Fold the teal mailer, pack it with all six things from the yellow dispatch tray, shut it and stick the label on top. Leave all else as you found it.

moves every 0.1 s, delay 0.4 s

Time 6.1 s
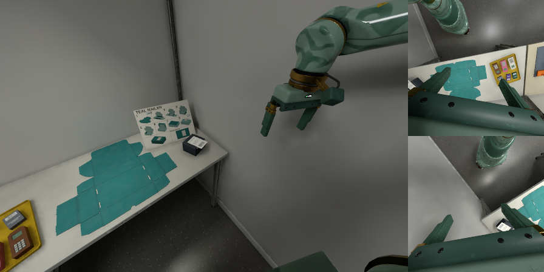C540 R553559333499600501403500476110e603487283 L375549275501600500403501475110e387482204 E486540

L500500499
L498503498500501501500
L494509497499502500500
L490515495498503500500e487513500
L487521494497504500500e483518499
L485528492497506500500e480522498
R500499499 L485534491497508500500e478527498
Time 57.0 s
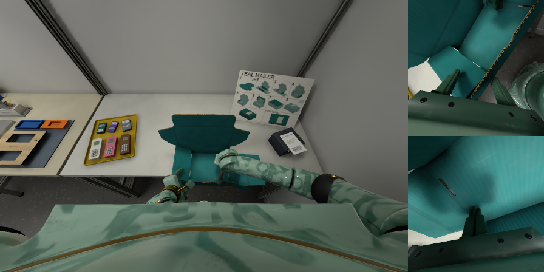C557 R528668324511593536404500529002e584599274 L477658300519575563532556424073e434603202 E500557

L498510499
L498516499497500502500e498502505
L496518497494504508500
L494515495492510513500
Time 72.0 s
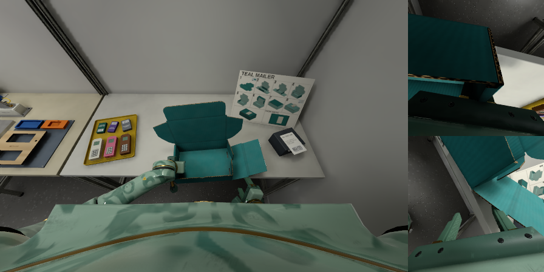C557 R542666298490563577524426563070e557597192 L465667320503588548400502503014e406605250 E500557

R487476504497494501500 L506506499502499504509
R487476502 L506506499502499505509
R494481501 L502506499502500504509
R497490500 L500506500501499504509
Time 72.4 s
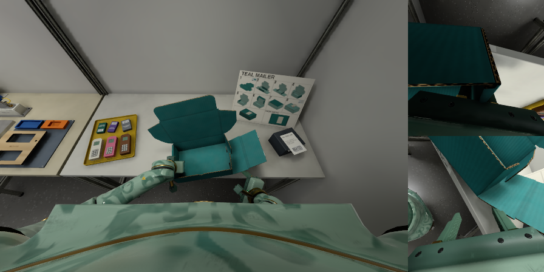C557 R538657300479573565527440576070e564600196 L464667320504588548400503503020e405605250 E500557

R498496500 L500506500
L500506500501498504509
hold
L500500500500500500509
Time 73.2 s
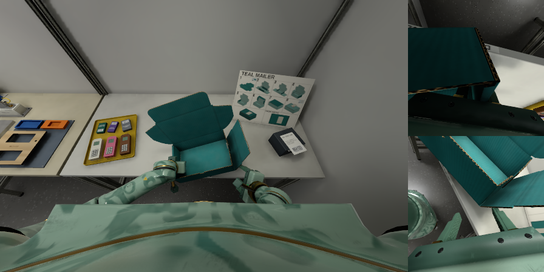C557 R535649301476575562524442578070e562600196 L466667319504588548400503503025e406605250 E500557

hold
hold
hold
hold
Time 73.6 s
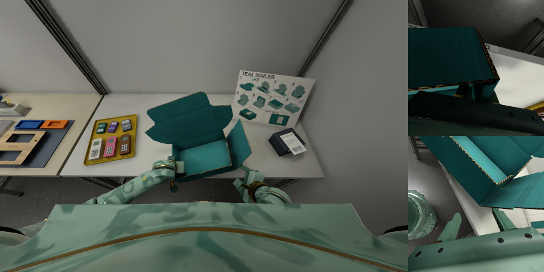C557 R535649301476574562524442578070e563600196 L466667320505588548400504503025e406605250 E500557

L500500500500500500500
hold
hold
hold
L500500500501500501505
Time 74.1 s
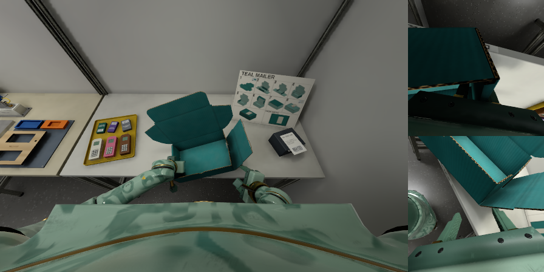C557 R535649301476574562523442578070e563600196 L465667319505588547400505503025e406605250 E500557

hold
L499500500500500502505
L499500500500500502500
L499500500501500503505
hold
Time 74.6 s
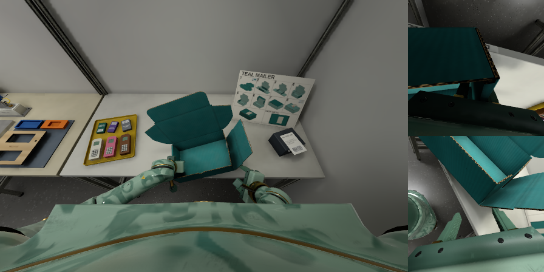C557 R535649301476575562523442578069e563600196 L466667319507588547400506503023e405605250 E500557

L500501500500499503505
hold
L500501501501499503505
hold
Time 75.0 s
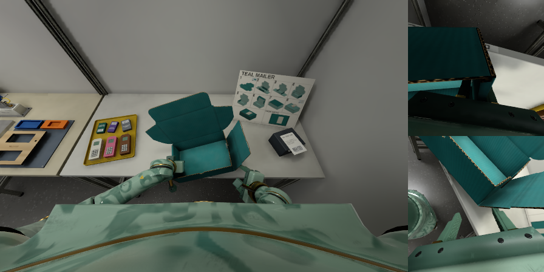C557 R535649301476575562523442578069e563600196 L465667319507588547400506504020e405605250 E500557

L499501500501500503506
hold
hold
hold
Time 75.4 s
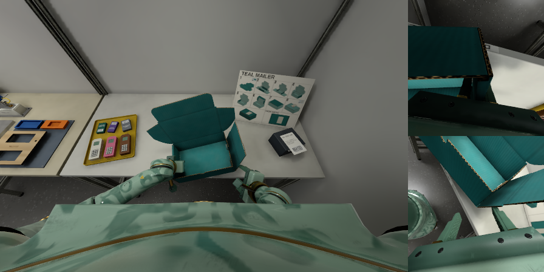C557 R535649301476575562523442578070e562600196 L466667319507588547400507503017e405605250 E500557

hold
L501505500501499502490
L502508499501499503500
L501508498502500506494
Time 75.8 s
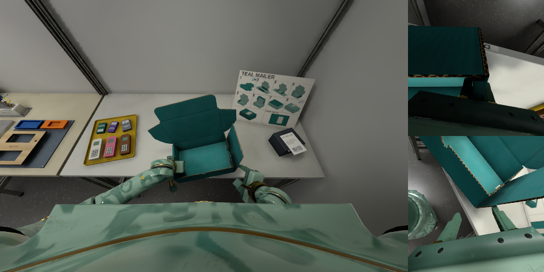C557 R535649301476575562523442578070e563600196 L466667319507588547400506504015e405605250 E500557

L499508498503500507495
L498508498504500508495
L497509497504500508495
L496512498
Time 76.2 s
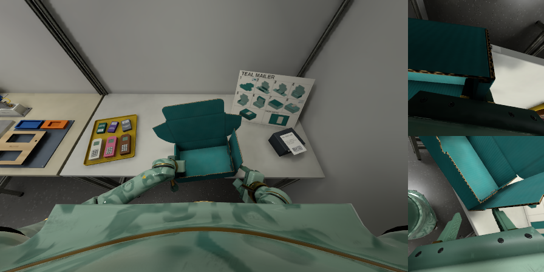C557 R535649301476574562523442578069e563600196 L467667320505588547400505502010e408606250 E500557

L495516498
L495517498
hold
hold
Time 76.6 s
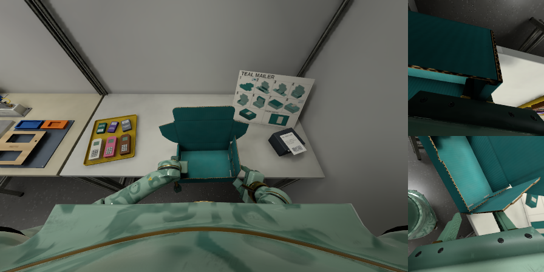C557 R535649301476574562523442578070e562600196 L467666320498587549400498501009e411607250 E500557

R491498501500499500500 L495512497
R483497502500498500500 L495510497
R481498503 L495509497
R481501502500499500500
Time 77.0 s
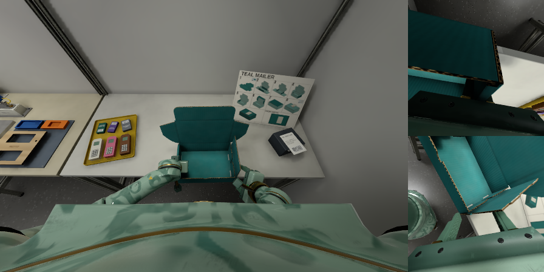C557 R535649301476574562523442578070e562600196 L467667320499588548400498501009e411607250 E500557

R483503502
R485505502
R489508502
R494509501
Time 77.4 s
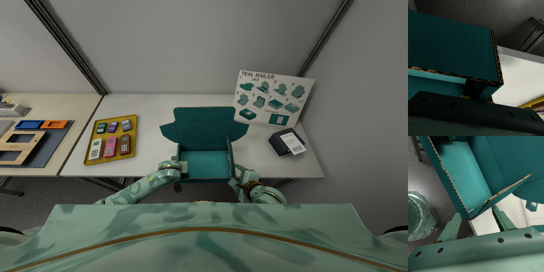C557 R529648301475574562522442578070e557601197 L467666319498587549400498501009e411607249 E500557

R498511501
R500513501
R501513500
R500515500
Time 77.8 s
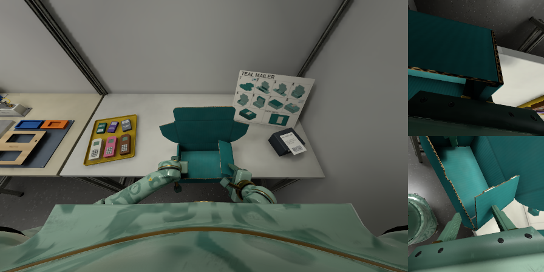C557 R524651302475574562522442578070e553601198 L467667319498587549400498501009e411607249 E500557

R500517500
R501518500498500499500e504503506
R502519498495498492500e496504507
R505516498493495484500
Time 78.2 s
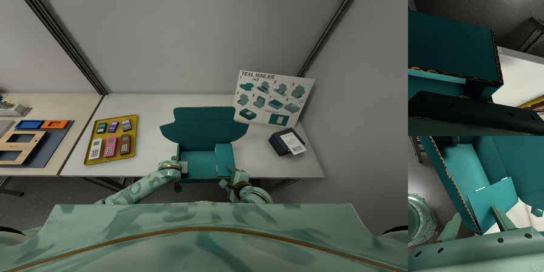C557 R523655303475574563522441578070e554602199 L467667320498587549400498501009e411607249 E500557

R507511499493489481500
R508506499494483480500
R510502499495479481500
R509500500496477482500
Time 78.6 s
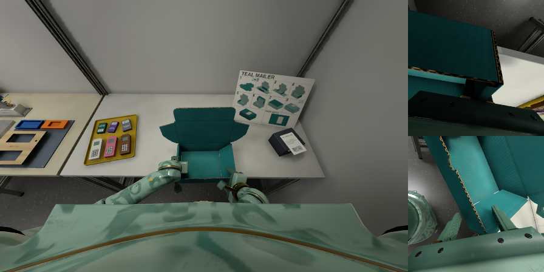C557 R524662302479577560515442580070e552603202 L467667319498587549400498501009e411607249 E500557

R509500502497476482500e522507518
R509499504497476483500e522507520
R508499507498477484500
R507499509499478485500
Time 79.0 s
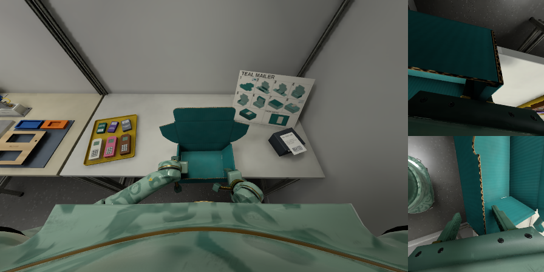C557 R527664302488586549476449583070e557606207 L467667319498587549400498501009e411607249 E500557

R507498511499478485500
R506498513499477485500
R506499515499477485500
R506499516500478486500e514503527
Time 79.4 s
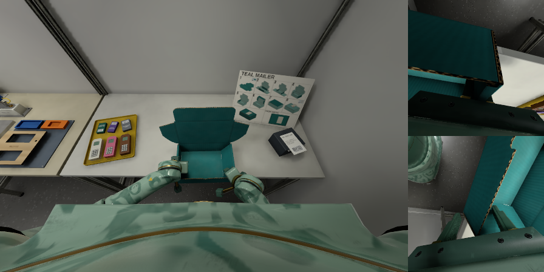C557 R530663304493590543436463568070e566609216 L467667319498587548400498501009e411607249 E500557

R504499517500482487500e511502526
R502501518500485488500 L496509498503501504500
R501501519500486488500
R501501519500486489500
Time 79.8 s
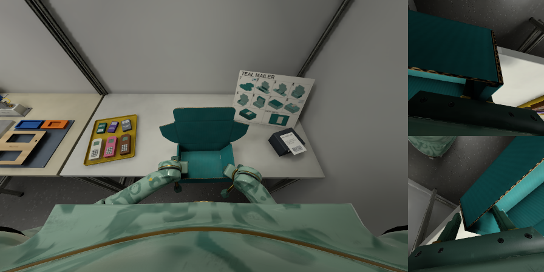C557 R532662309499591541411480540070e572610226 L467667319498587548400498500009e411607249 E500557

R501501518500486489500
R501500517500487489500
R500500511500493493500
R500500504500498498500
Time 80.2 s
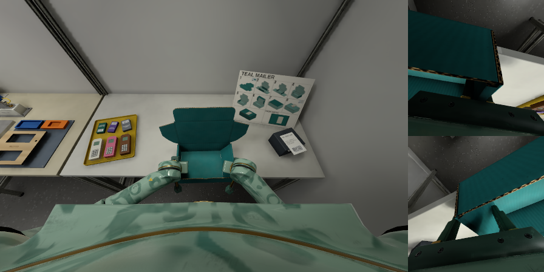C557 R533662317505591541402498517070e573611237 L467667319498587549400498500009e411607249 E500557

hold
hold
R499502503503500500460
R498503505506499501460
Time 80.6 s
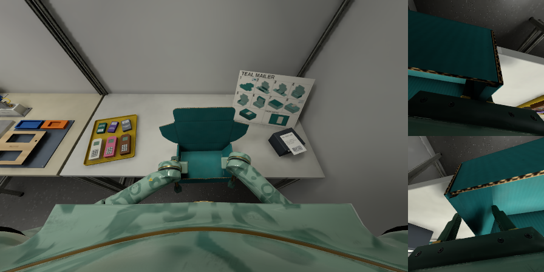C557 R533662322510590542401510502070e573611242 L467667319498587549400498500009e411607249 E500557

R499504505506499502460
R503503504505499502462
R506503504503498503500
R504504503501499501500
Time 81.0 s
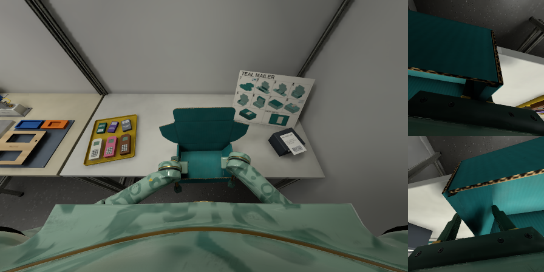C557 R533663323509589545400509502052e574611242 L467667319498587549400498500009e411607249 E500557

R501504503500500499500 L496509499
hold
R501503502
hold
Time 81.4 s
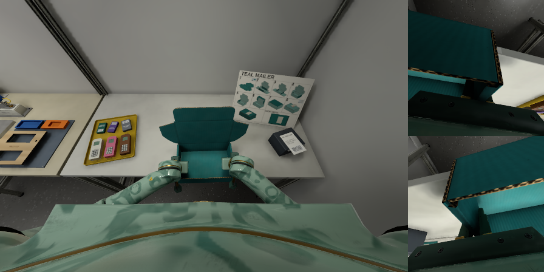C557 R532663324500587550400501498009e579610242 L467667319498588548400497500009e411607249 E500557

R501504502501501499508
R501507502
R501511502
R501512501500501499508
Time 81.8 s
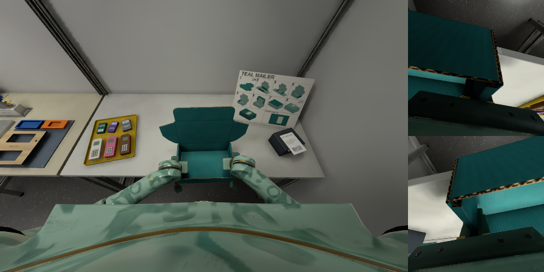C557 R532663324500587550400501498009e579610242 L467667319498588548400497500009e411608249 E500557

R501513501
R501510501
R501510501
hold
